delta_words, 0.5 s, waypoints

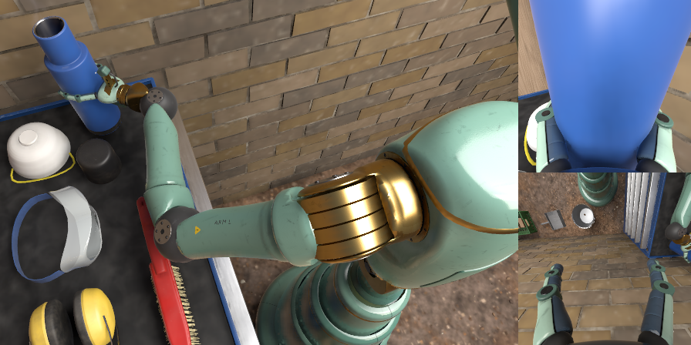R 109 354 527, 0 100 0, -94 0 -35, 83, tips 0 -50 96, 0 49 97. L -321 632 521, -94 0 34, 34 0 94, 66, tips 0 40 98, 0 -36 98. Camera 1741, 3 89 46, 100 -4 0

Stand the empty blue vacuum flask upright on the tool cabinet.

R right 0 tipaway 0 L left 1 up 18 tipaway 0 close 15t500477502i500539494
